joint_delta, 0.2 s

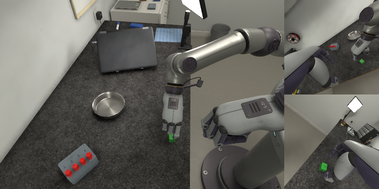R joints -37 78 35 21 62 -71, 523 244 75, 0 3 -100, -18 98 3, 26, tips 16 18 137, 25 84 138, 5 36 98, -11 31 89. L joints -2 -10 130 -57 34 55, 399 361 292, 0 0 -100, -95 -31 0, 24, tips 17 -19 137, 25 -83 138, 6 -36 99, -11 -30 88. Camera 492 614 667, 26 -62 -74, -93 -36 -2

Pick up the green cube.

R500501498499501501501t500500500i500500500m500501500r500500500 L500500500500500500499t500500500i500501500m500500500r500500500
